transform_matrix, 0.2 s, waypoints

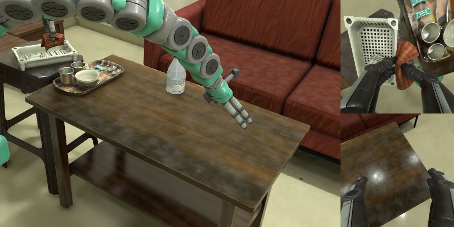R 668 -666 200, 52 -26 -82, -44 -90 0, 126, tips 0 -75 146, 12 74 146, -12 74 147. L 804 252 162, 3 -3 -100, -49 -87 1, 0, tips 0 13 144, 12 -4 147, -12 -2 145. Camera -344 -1030 859, 73 42 -54, 53 -85 6
right matrix: 0.733 -0.444 0.515 0.668 -0.362 -0.896 -0.256 -0.666 0.576 0.001 -0.818 0.200; gripper: 0.126; thumb: 0.000 -0.075 0.146; index: 0.012 0.074 0.146; middle: -0.012 0.074 0.147
left matrix: 0.873 -0.486 0.029 0.804 -0.485 -0.874 -0.030 0.252 0.040 0.012 -0.999 0.162; gripper: 0.000; thumb: 0.000 0.013 0.144; index: 0.012 -0.004 0.147; middle: -0.012 -0.002 0.145

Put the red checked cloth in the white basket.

right matrix: 0.737 -0.438 0.515 0.668 -0.356 -0.899 -0.255 -0.666 0.575 0.005 -0.818 0.200; thumb: 0.000 -0.076 0.146; middle: -0.012 0.074 0.146
left matrix: 0.872 -0.484 0.065 0.816 -0.482 -0.875 -0.053 0.307 0.083 0.014 -0.996 0.152; thumb: 0.000 -0.014 0.129; index: 0.012 0.020 0.133; middle: -0.012 0.019 0.134
